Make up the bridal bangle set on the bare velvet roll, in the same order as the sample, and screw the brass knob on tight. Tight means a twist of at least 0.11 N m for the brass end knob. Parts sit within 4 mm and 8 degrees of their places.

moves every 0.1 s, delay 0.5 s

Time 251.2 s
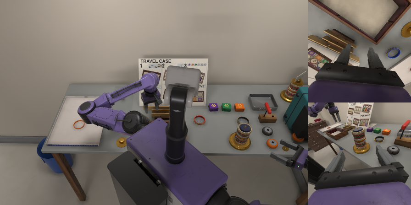C545 R639745412430521568570501572094e626701315 L488746479499600500406499466052e414710444

B438500498
B443500498
B451500498
B462500499
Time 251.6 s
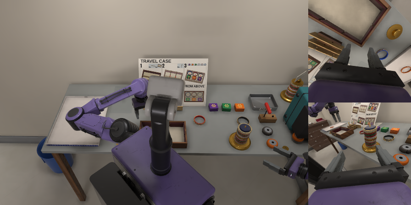C545 R625744400430521568570501572094e612701304 L475746467499600500406499467052e400710432

B475500500
B489500500
hold
hold
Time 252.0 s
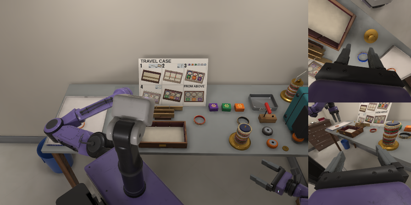C545 R604744381430521569570501571094e589701283 L453746449500600500406500467052e377710413

hold
L499500499
hold
hold
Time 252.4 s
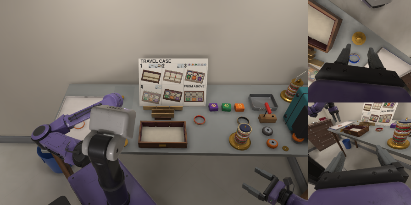C545 R597744374431521569571501571094e583701278 L447746443500600500405500467052e372710409

hold
hold
hold
hold
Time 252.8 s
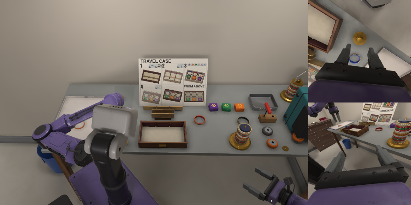C545 R597744375430521569570501571094e584701279 L447746443500600500406499467052e372710409

hold
hold
hold
hold
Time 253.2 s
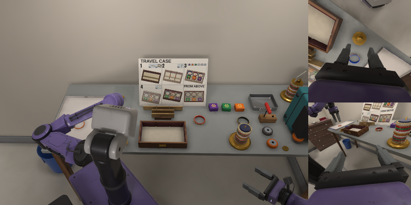C545 R597744375430521569570501571094e584701279 L447746443499600500406499467052e372710409

L500503500
L500507500
L500515500
L500522501
L500529501500499500500
L500532502e501513493
L500533501e502514493
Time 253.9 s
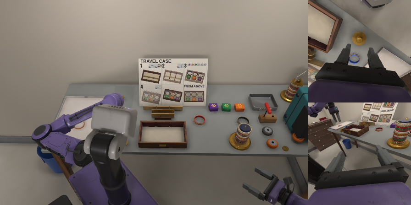C545 R597744375430521569570501571094e584701279 L447747443499600500406499467052e372710409

L500530501e501513493
L500523500e501510494
L500515500
L500508500500499500500
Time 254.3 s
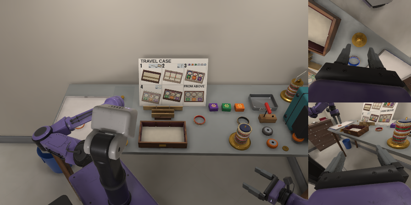C545 R597744375430521569570501571094e584701279 L447753443499600500406499467052e372712408

hold
hold
hold
hold
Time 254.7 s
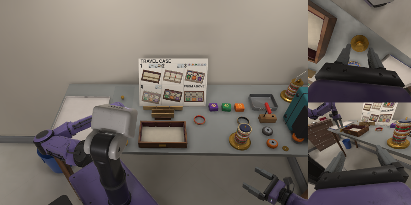C545 R597744375430521569570501571094e584701279 L447764444499600499406499466052e373717405

hold
hold
hold
hold
L500501500500500500497
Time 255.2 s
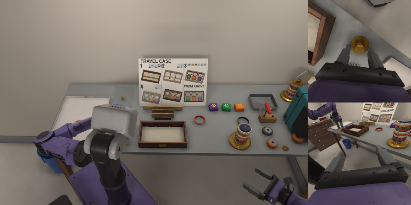C545 R597744375430521569570501571094e584701279 L447766444499600499406499466052e373717405

L500503500500500500496
L500506500500500500497
L500509499
L500512499500500500497
L500512500
L500510500
L500507500
hold
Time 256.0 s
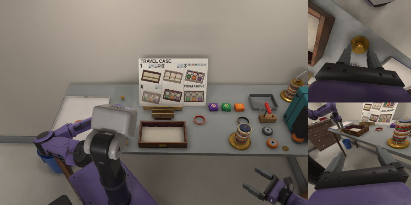C545 R597744375430521569570501571094e584701279 L447767444499600499406499466046e373717405

hold
hold
L500500500500500499497
hold
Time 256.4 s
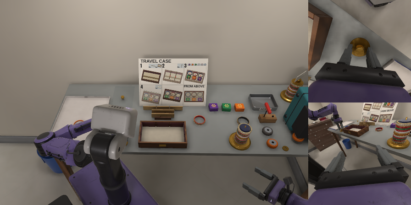C545 R597744375430521569570501571094e584701279 L447770444499600499406499466043e373718405

L500500500500500500497
hold
L500500500500500500497
hold
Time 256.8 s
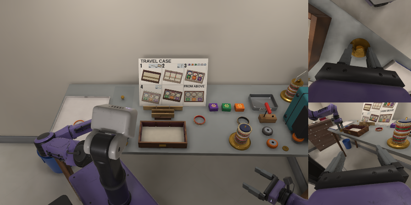C545 R597744375430521569570501571094e584701279 L447771444499600499406499466040e373718404

L499499500500500500497
hold
L500500500500500500497
hold
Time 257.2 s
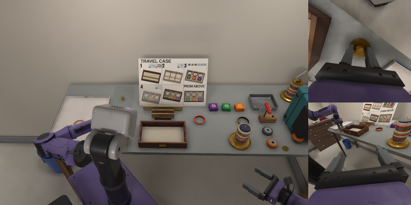C545 R597744375430521569570501571094e584701279 L447771444499600499406499466034e373718404

L500500500500500500497
hold
L500500500500500500497
L500500500500500500497
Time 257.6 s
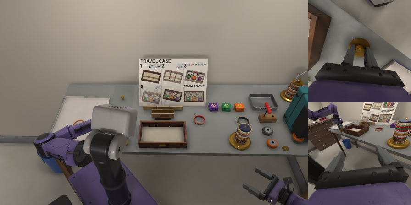C545 R597744375430521569570501571094e584701279 L447771444499600499406499466029e373718404

hold
L500500500500500500497
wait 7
L501496500
L501491500e500500501
L501481499e500497503
L501470498e499493504
L500458499e498486508
L501450501e500481513
L508447499e504475522
L519449497e510472531
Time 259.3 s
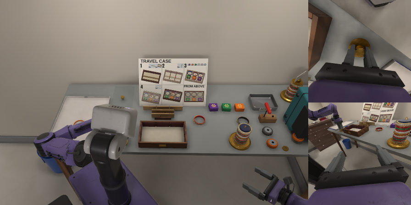C545 R597744375430521569570501571094e584701279 L447770444499600499406499466029e373718404

L535461493
L548474491
L555484490
L557487489
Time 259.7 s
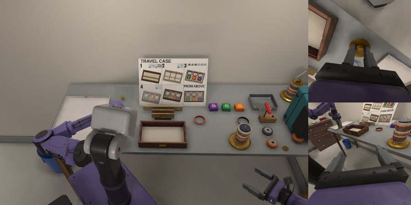C545 R597744375430521569570501571094e584701279 L447755444500600500406500466029e373713408

L559488489
L561489488
L561490489
L560490489
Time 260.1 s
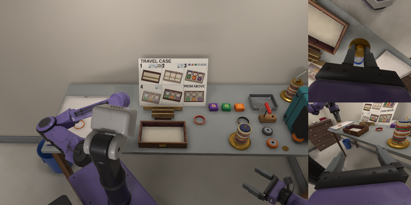C545 R597744375430521569570501571094e584701279 L459743442499600500406499466029e381701423

L559491489
L559491488
L559490488e561473508
L559490487e560478504
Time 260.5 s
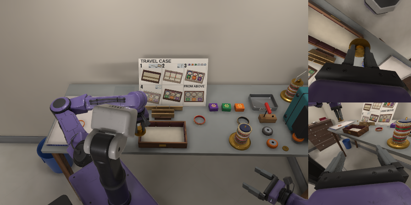C545 R597744375430521569570501571094e584701279 L479739438498600499406498466029e398686437

L560491485e560482500
L560494484e561485496
L560496484e560489492
L560496486e559493489
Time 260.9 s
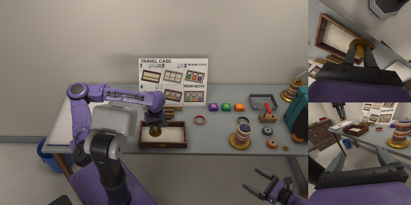C545 R597744375430521569570501571094e584701279 L497736435498600499406498466029e414676442

L558496486e556496486
L557496486e554498483
L555496486e552499480
L553495486e550502478
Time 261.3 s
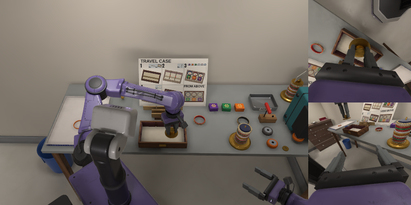C545 R597744375430521569570501571094e584701279 L519733430498600499406498466029e440668442

L548494487e544503478
L542494489e538503478
L531495493e527503483
L520496496
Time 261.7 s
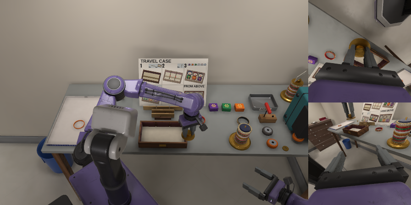C545 R597744375430521569570501571094e584701279 L539732425498600499406498466029e459667436

L510498499
hold
hold
hold
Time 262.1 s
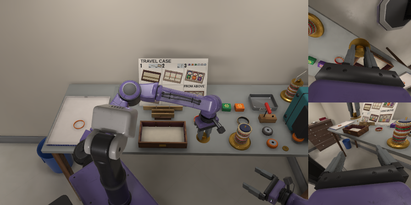C545 R597744375430521569570501571094e584701279 L553731421498600499406498466029e471667430

hold
B507500500
B520500500
B534500500
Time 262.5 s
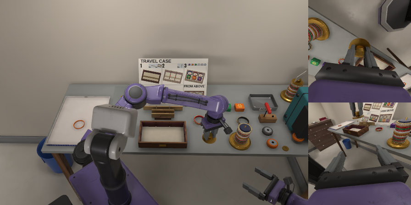C545 R597744375430521569570501571094e584701279 L559730420499600499406499466029e475668427

B546500501
B555500501
B561500501
B562500501
B561500501
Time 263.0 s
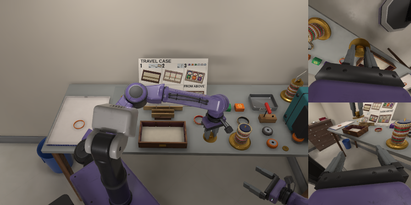C545 R599743377431521569570500571094e586701281 L560729421500600500406500466029e478668430

B556500500
B548500500
B536500500
B523500501
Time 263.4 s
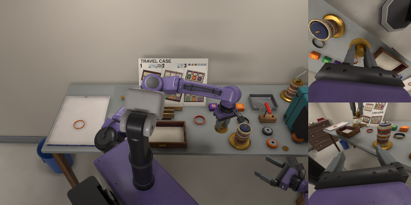C545 R620744394430521569570501571094e609701300 L581730439499600499406499466029e500668448

hold
hold
hold
hold
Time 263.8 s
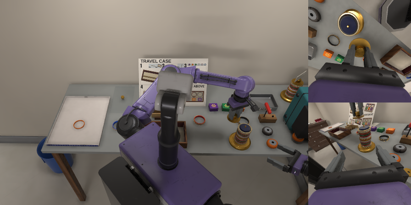C545 R636745408430521569570501571094e622701311 L597730452499600499406499466029e513668459

hold
hold
hold
hold
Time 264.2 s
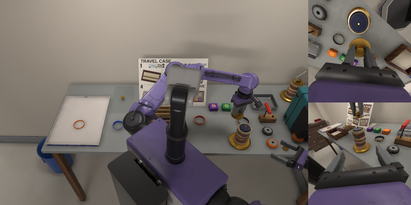C545 R639744411430521568570501571094e626701315 L600730456499600499406499465029e517668463

hold
hold
hold
hold
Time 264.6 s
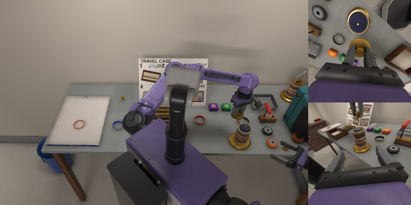C545 R640744412430521568570501571094e626701315 L601730456499600499406499465029e517668463

hold
hold
hold
hold
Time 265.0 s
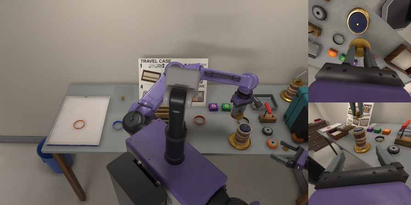C545 R640744411430521568570501571094e626701315 L601730456499600499406499465029e517668463

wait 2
L501500499
L502500497
L504501494
L506501491
L509502487
L512503484
L513503482
L513503481
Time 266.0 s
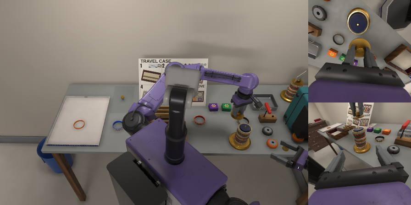C545 R640744411430521568570501571094e626701315 L601730455499600499406499465029e518668462

L512505481e513506490
L511508483
L509511487
L507511491
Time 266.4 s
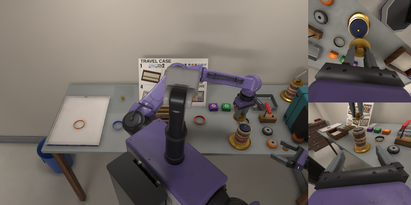C545 R640744411430521568570501571094e626701315 L604731451499600499406499465029e522668459

L504509494
hold
L500502498
hold
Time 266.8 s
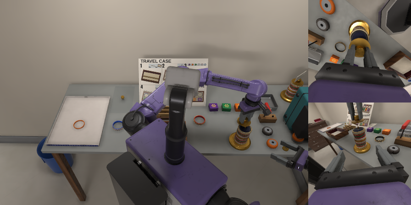C545 R640744411430521568570501571094e626701315 L608733445499600499406499465029e525670456

hold
hold
hold
hold
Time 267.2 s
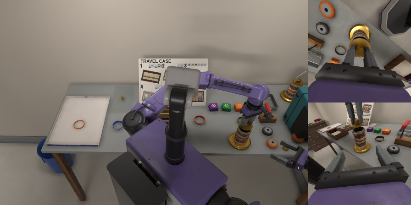C545 R640744411430521568570501571094e626701315 L610736443499600499406499465029e527671455

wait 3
L500500500
L500501500
hold
L500502500
L501502500
L500502500
L500502500
hold
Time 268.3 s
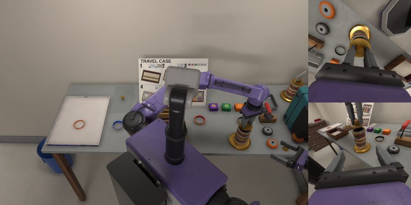C545 R640744411430521568570501571094e626701315 L610736443499600499406499465029e527671455

hold
hold
hold
hold
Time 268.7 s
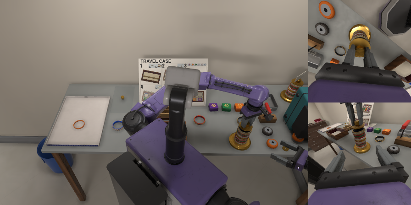C545 R640744411430521568570501571094e626701315 L610737443499600499406499465029e528672455

hold
hold
hold
L500500500
L500501500
L499502500
L499502500
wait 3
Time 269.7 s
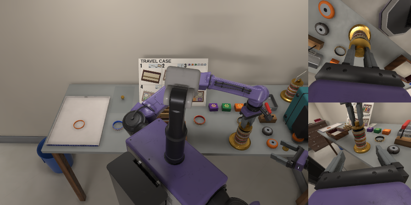C545 R640744411430521568570501571094e626701315 L610738443499600499406499465029e528672455

hold
L500501501500501500497
hold
L500502501
